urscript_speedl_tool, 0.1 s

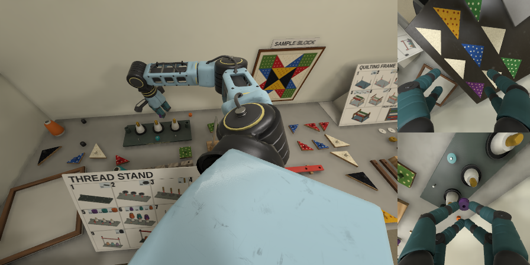R -163 510 517, 18 97 19, -74 1 67, 13, tips 18 -14 131, 19 15 130, -19 7 131, -19 -4 131. L -481 319 -189, 0 100 0, -55 0 -83, 80, tips 18 48 131, 19 -48 131, -19 -49 131, -19 48 131. Base. Head -64 52. Camera 632, 0 79 61, 100 0 0

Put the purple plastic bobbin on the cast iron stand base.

speedl(in_tool([-0.001, -0.045, 0.001, 0.16, 0.01, 0.63]), a=5) # right
rq_move(255) # right
set_thumb([-0.002, 0.020, 0.000]) # right
set_index([0.000, -0.020, -0.010]) # right
set_middle([0.000, -0.020, -0.010]) # right
set_ring([0.000, 0.020, -0.010]) # right
speedl(in_tool([0.000, 0.000, 0.000, 0.00, 0.00, 0.00]), a=5) # left
rq_move(70) # left
set_thumb([0.000, 0.000, 0.000]) # left
set_index([0.000, 0.000, 0.000]) # left
set_middle([0.000, 0.000, 0.000]) # left
set_ring([0.000, 0.000, 0.000]) # left
set_base([0.000, 0.000, 0.00])
set_head([0.00, 0.00])
